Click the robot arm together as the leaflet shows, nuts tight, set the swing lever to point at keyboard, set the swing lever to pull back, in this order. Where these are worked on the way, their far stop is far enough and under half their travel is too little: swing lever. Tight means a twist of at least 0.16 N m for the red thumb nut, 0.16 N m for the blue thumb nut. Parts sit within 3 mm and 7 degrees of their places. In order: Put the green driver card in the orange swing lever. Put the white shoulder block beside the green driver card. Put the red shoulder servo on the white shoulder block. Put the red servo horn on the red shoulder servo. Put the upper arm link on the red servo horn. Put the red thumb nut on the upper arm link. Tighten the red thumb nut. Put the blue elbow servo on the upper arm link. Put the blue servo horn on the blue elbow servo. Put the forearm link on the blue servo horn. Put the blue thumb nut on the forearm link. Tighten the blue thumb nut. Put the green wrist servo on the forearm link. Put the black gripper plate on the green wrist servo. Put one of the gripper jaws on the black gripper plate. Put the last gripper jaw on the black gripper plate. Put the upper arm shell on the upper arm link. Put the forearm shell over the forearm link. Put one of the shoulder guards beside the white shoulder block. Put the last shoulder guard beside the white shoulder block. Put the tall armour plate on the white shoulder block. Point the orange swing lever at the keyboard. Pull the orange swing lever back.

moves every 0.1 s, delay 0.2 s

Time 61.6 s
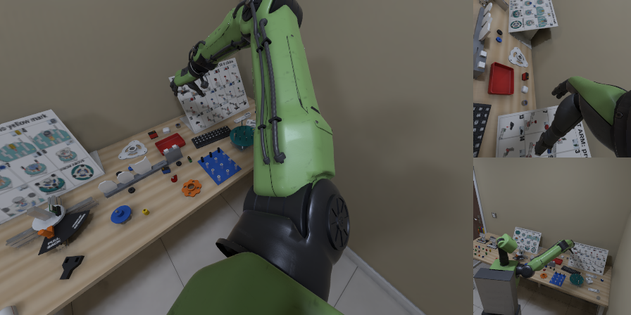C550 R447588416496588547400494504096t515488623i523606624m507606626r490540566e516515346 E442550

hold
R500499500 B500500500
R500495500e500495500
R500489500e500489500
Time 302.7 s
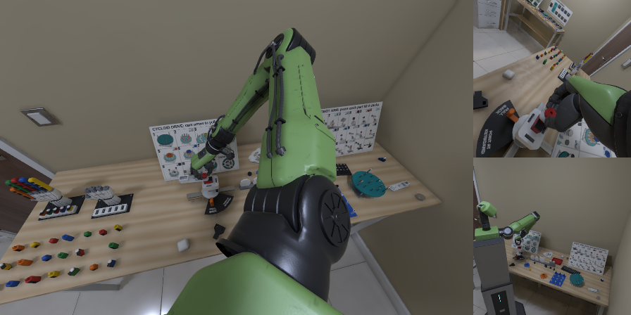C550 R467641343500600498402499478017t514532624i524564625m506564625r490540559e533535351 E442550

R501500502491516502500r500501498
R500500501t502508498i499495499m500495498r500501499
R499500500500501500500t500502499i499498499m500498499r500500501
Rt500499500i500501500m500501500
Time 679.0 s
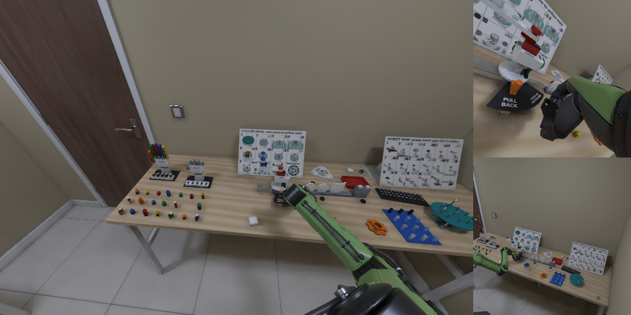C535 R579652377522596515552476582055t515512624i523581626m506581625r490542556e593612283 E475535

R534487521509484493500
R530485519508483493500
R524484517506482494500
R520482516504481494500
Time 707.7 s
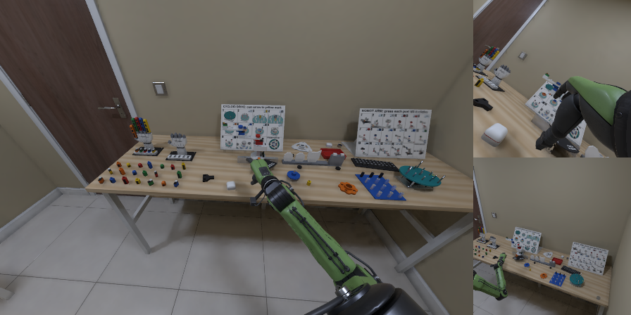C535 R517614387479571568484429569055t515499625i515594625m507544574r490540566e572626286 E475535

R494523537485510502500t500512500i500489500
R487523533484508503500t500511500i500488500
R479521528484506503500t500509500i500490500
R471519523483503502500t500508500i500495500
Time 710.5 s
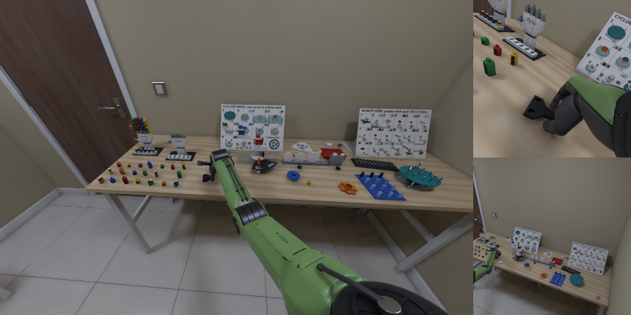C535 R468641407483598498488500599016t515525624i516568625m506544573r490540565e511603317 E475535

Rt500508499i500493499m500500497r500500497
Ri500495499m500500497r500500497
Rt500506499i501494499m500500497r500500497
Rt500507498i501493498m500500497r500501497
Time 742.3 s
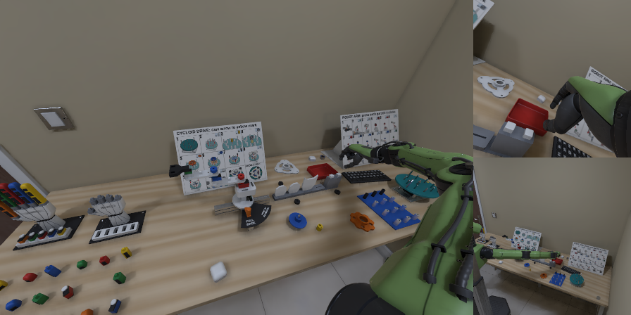C535 R624610396486596526485472595016t515525625i515569626m507543574r490540566e606550300 E475535

R477508489484493501500
R483512492489495499500
R491514495494498498500
R497509497
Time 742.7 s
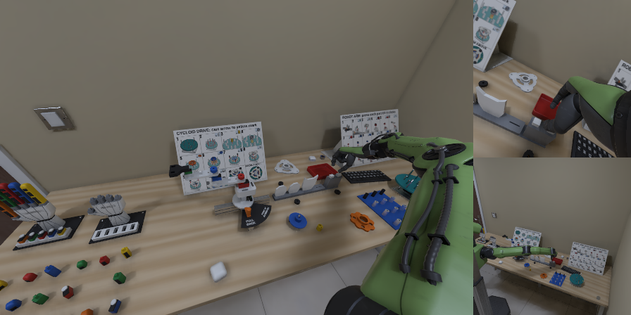C535 R614614391483599500475495597016t515525625i515569626m507543574r490540566e600546306 E475535

hold
R499499499500500500500
R499499500
R500500500
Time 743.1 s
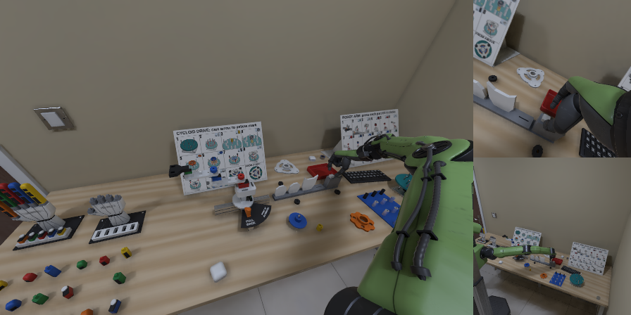C535 R612617390484599497474499597016t515525625i515569626m507543574r490540566e599547307 E475535

R500501499500500501500
R500502497
hold
hold
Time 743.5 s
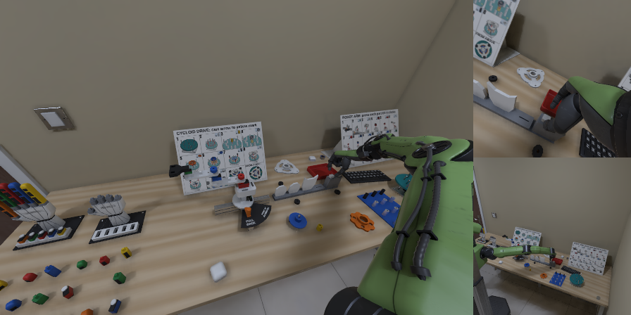C535 R612617389483599497474499597016t515525625i515569626m507543574r490540566e600547307 E475535

hold
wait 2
R500502500e500503500
R499508500e500509500
R499514500e500514500
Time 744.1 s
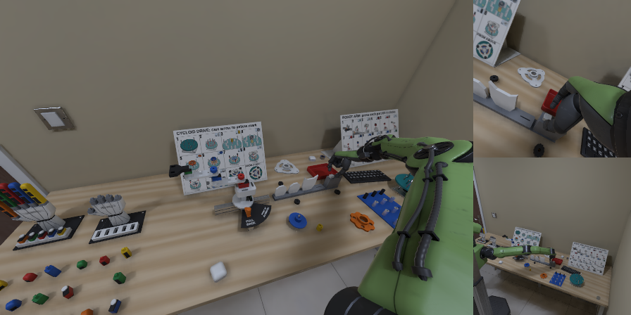C535 R612617389483599497474499596016t515525625i515569626m507543574r490540566e600547307 E475535

R500513500e500514500
R500507500e499508501
R500501500
hold
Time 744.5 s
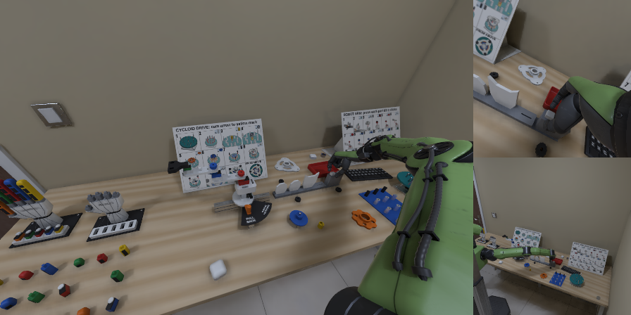C535 R612618389483598497474499596016t515525625i515569626m507543574r490540566e600547306 E475535

hold
hold
Rt500506500i500495500
Rt500507500i500494500
Rt500506500i500494500
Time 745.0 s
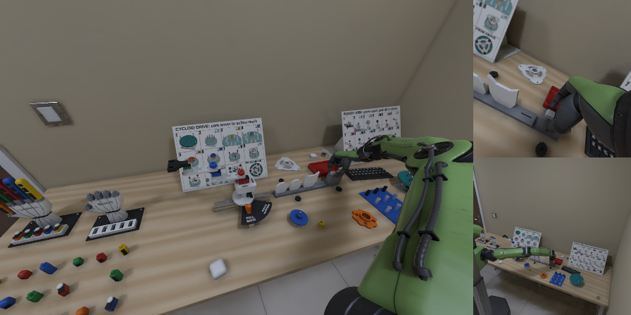C535 R612617389483599497474499596016t515525625i515569626m507543574r490540566e600547307 E475535

Rt500506500i500494500
Rt500506500i501494500
Rt500506500i501494500
Rt501503499i501496499
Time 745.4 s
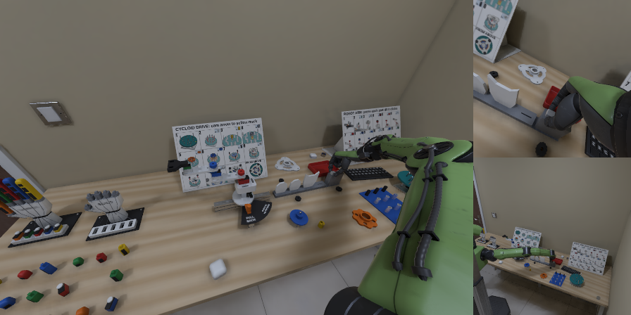C535 R612617389483599497474499597004t515534625i515561626m507543574r490540566e600547307 E475535

Rt501507497i501492497m500500498r500500499
Rt501512495i502488495m500500497r500500497
Ri502488496m500500497
Rm500500497r500500497
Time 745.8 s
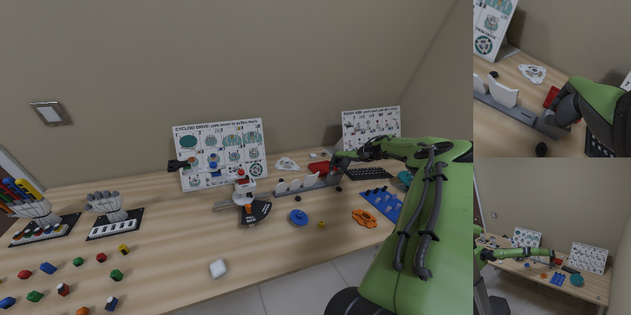C535 R612617389483599497474499597002t515535625i516559626m507544573r490540565e600547306 E475535

Rm500500497r500500497
Rm500500497
Rm500500497r500500497
hold
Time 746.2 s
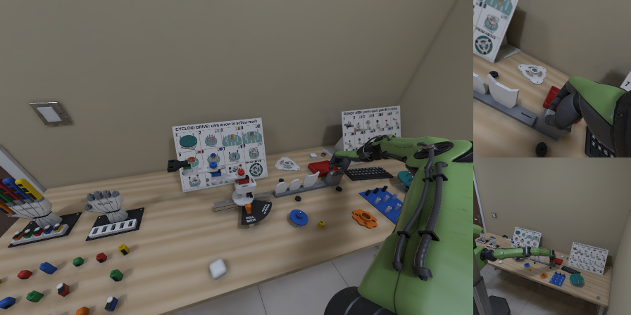C535 R612617389483599497474499596001t515535624i516559626m507544569r490540561e600547306 E475535

R500499500m500500497r500501497
R500495500e500496500
R500487500t502511497m500500497r500501498e500488500
R499478500e499480501
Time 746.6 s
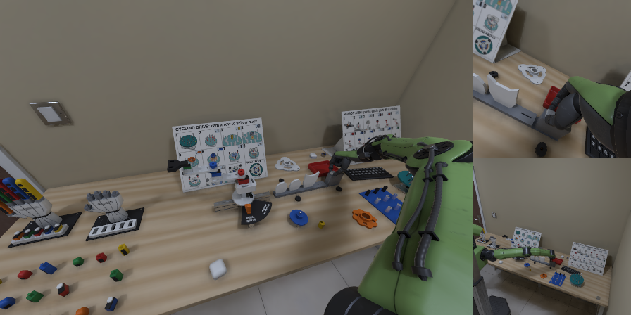C535 R612617389483599497474499597001t515535624i516559626m507544565r490541557e600547306 E475535

R499473499e499476501
R499472499m500501499r500502499e499476501
R499474499e499476501
R499478499e500477500
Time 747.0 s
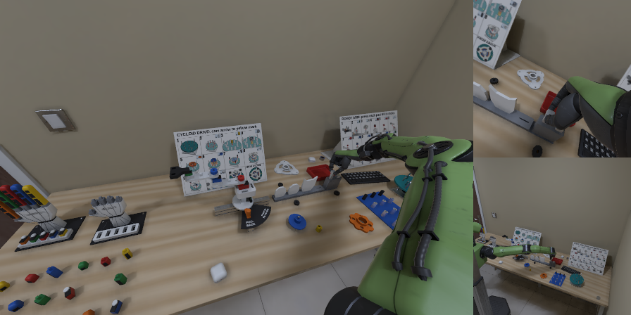C535 R612616389483598497474499596002t515535624i516559626m507544563r490542556e600547307 E475535

R499485499e501481499
hold
hold
hold
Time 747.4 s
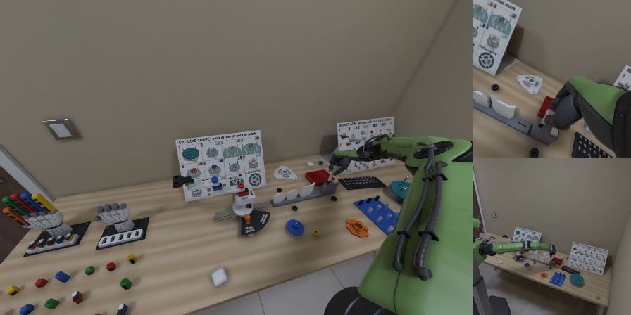C535 R612617389483599497474499596002t515535624i516559626m507545563r490544555e600547307 E475535

hold
hold
R500489500499500502500
R501482502500500503500
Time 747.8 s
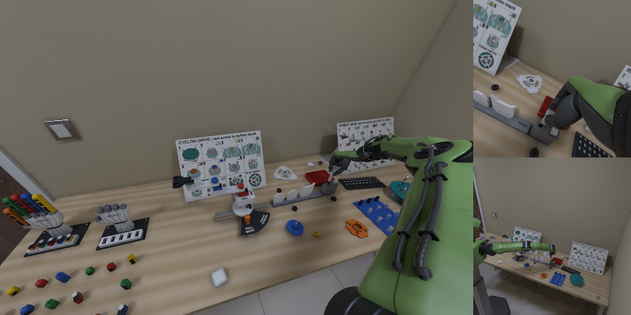C535 R612617389483599497474499596002t515535624i516559626m507545563r490544555e600547307 E475535

R501488509505504502500
R501501515510508501500
R500509517513511500500
R498512517515512499500
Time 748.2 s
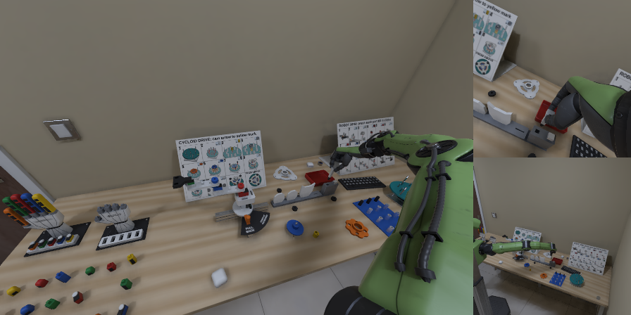C535 R612613393480598504479492597002t515535624i516559626m507545563r490544555e601546305 E475535

R496511515514513498500
R494510513513513498500
R493507512513513498500
R491506510513513498500
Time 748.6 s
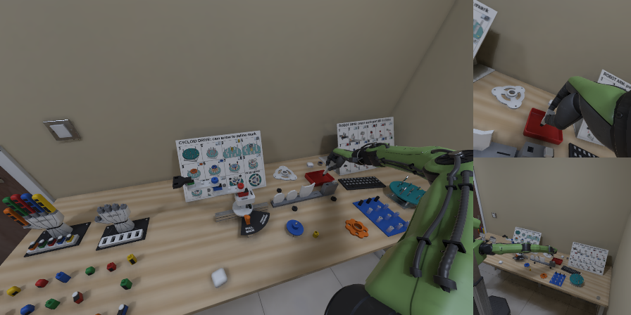C535 R611618400485595526496473596002t515535624i516559626m507545563r490544555e605549300 E475535

R490503507512514499500
R489500504511514499500
R488497501510514499500
R487496499510514499500
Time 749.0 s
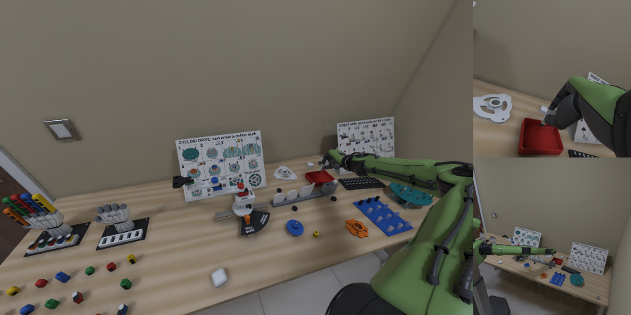C535 R607619404494590544514457589002t515535624i516559626m507545563r490544555e609554296 E475535

R486494496509514500500
R485493494508515500500e505521490
R484490491507515500500e503520493
R485490490506514501500
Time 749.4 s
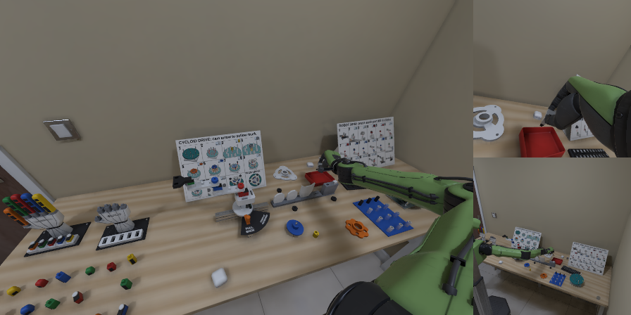C535 R602617403505583555531446578002t515535624i516559626m507545563r490544555e611562292 E475535

R490492493504509501500
hold
hold
hold
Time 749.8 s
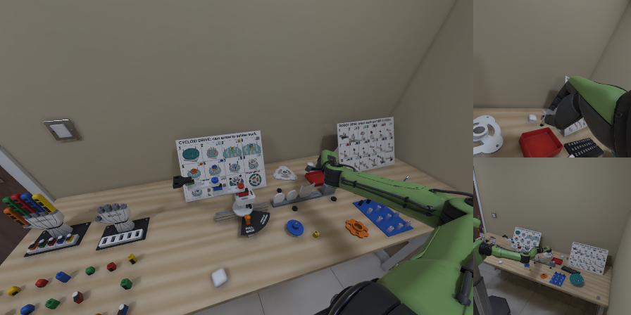C535 R598614400511580559542442570002t515535624i516559626m507545563r490544555e612568290 E475535

R503489502501502497500
R506477504503504494500
R508465506504507491500
R510458506504509490500
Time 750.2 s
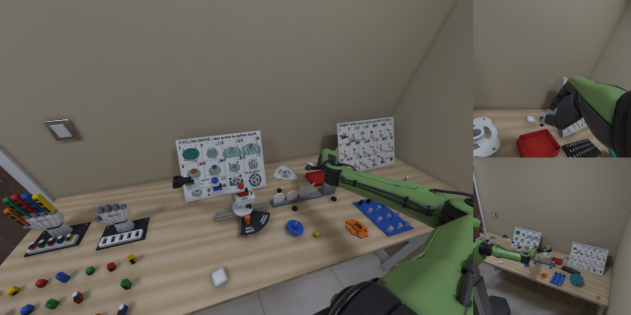C535 R600609401516578560542440568002t515535624i516559626m507545563r490544555e611566290 E475535

R510455505503511490500
R508454503500511491500
R502457501498510493500
R499459498496508494500
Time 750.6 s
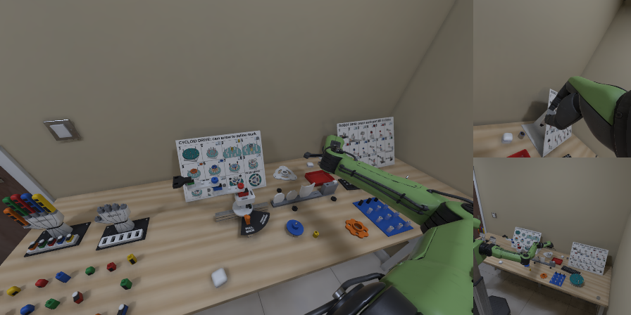C535 R604592403535573558542432560002t515535624i516559626m507545563r490544555e608576292 E475535

R494461496493507496500
R490462495492505497500
R485462494491502498500
R484465493491500498500
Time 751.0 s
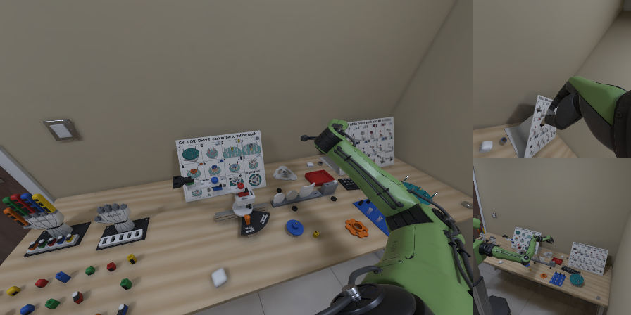C535 R602576402544576548544435562002t515535624i516559626m507545563r490544555e599584301 E475535

R489477495494499499500
R496492498
R500500499499500500500
hold
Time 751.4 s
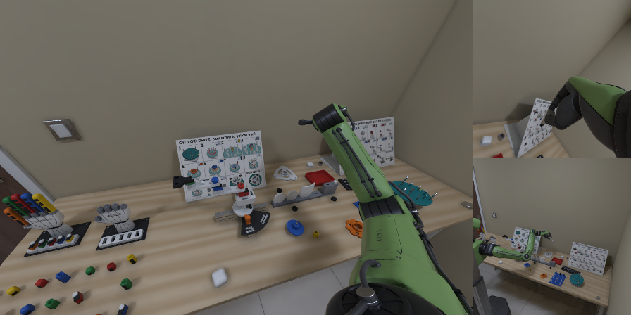C535 R598566400545579541543440568002t515535624i516559626m507545563r490544555e593585308 E475535

R500500500
R500499500
R500495500e501495499
R500487500e501487499
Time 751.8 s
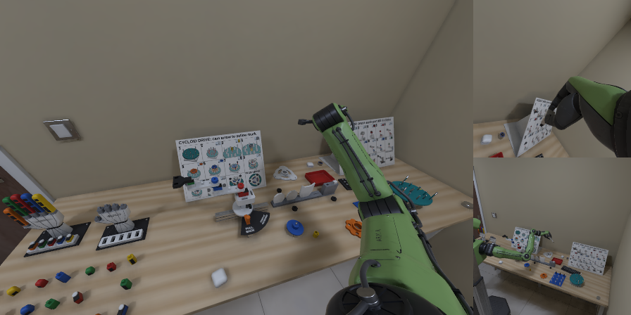C535 R598566400545580541543441568002t515535624i516559626m507545563r490544555e592585309 E475535

R500479499e501479500
R499473499e499477501
R499472500e499477502
R500474500e499477501
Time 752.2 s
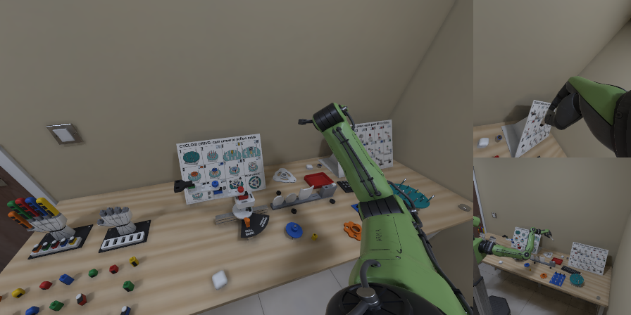C535 R598565400545579541543441568002t515535624i516559626m507545563r490544555e592585309 E475535

R500478500e500478500
R500483500e502480497
Re502487497
hold
